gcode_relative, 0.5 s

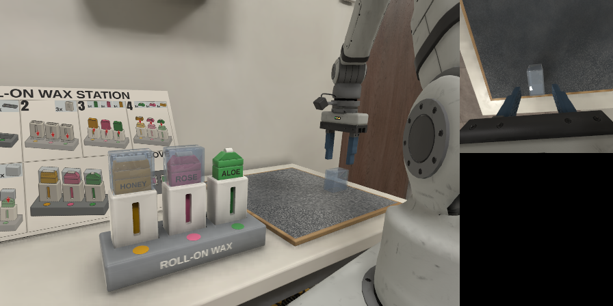R 407 -382 102, 0 0 -100, 99 -11 0, 56. Camera 27 303 261, 76 -61 -21, -62 -78 3

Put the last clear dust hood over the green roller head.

G91 G1 X0.0 Y0.7 Z-12.6
